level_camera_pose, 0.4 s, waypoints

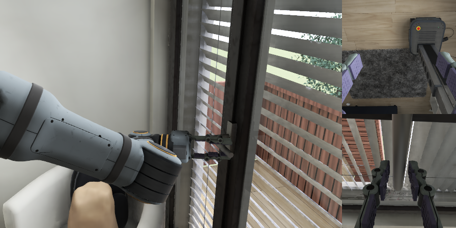R 154 367 783, 100 -1 -6, -1 -100 2, 29. L -901 149 555, 0 100 0, 95 0 31, 106. Camera 662, 1 33 94, 100 -3 0
R539592446600499494499400502029 L275537389500600500595500531106

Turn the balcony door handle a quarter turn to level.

R532592446600500494500400502089
